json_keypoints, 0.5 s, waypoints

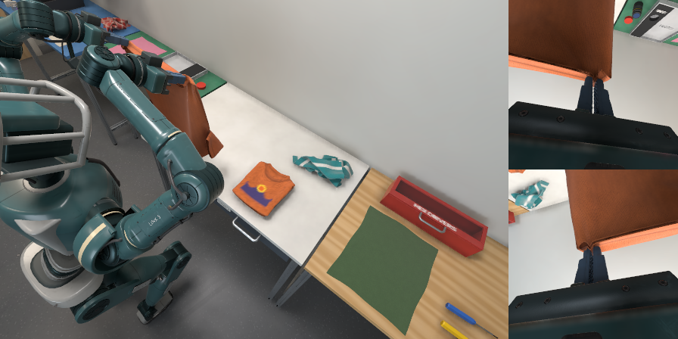R 400 -97 1282, 86 0 -51, 0 100 1, 3. L 402 155 1282, 86 0 -51, 0 100 1, 5. Base. Camera 44 -601 1690, 51 33 -80, 64 -77 9
{"right": {"points": [296.3, -97.1, 1342.6, 399.7, -108.2, 1281.7, 399.8, -85.3, 1281.9]}, "left": {"points": [299.3, 155.2, 1343.5, 402.2, 167.7, 1281.9, 402.1, 142.9, 1281.7]}, "base": [0.0, 0.0, 0.000]}

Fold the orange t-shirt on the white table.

{"right": {"points": [294.9, -96.2, 1344.2, 398.0, -106.8, 1282.7, 398.0, -86.1, 1282.7]}, "left": {"points": [298.1, 155.8, 1345.1, 400.5, 168.8, 1282.5, 400.3, 142.3, 1282.2]}, "base": [-59.0, 10.7, 0.000]}
